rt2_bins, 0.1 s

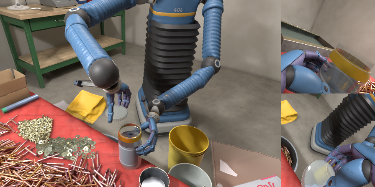R 790 -448 238, -1 1 -100, -88 47 2, 86, tips 15 -13 143, 23 88 142, 6 89 142, -10 83 137. L 842 -393 111, 44 -86 -26, -90 -43 -9, 96, tips 14 17 141, 23 -95 142, 6 -93 142, -10 -91 138. Camera 1404 -470 692, -84 16 -52, 16 99 4

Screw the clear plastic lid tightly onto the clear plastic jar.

0 137 137 126 130 127 143 99 128 128 128 128 128 128 128 128 128 128 128 128 128 128 128 128 128 128 71 128 128 128 128 128 128 128 128 128 128 128 128
